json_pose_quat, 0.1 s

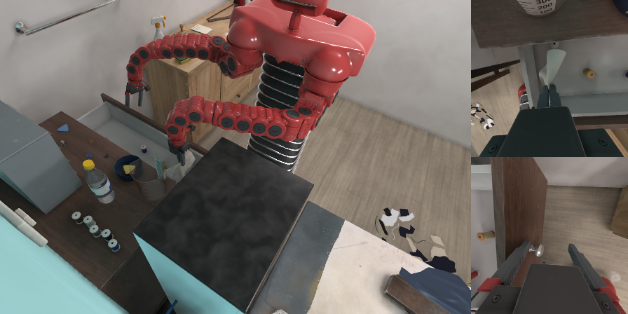R 322 -726 82, 26 -7 -96, -96 -3 -26, 80. L 518 -214 161, 0 4 -100, 0 -100 -4, 3. Camera 1044 314 1102, -57 -29 -77, -53 84 7
{"right": {"position": [0.322, -0.726, 0.082], "rotation": [0.068, -0.706, 0.695, -0.119], "gripper": 0.080}, "left": {"position": [0.518, -0.214, 0.161], "rotation": [0.019, -1.000, -0.002, 0.000], "gripper": 0.003}}

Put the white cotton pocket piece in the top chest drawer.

{"right": {"position": [0.302, -0.750, 0.093], "rotation": [0.068, -0.705, 0.696, -0.119]}, "left": {"position": [0.518, -0.207, 0.102], "rotation": [0.012, -1.000, -0.002, 0.000], "gripper": 0.004}}
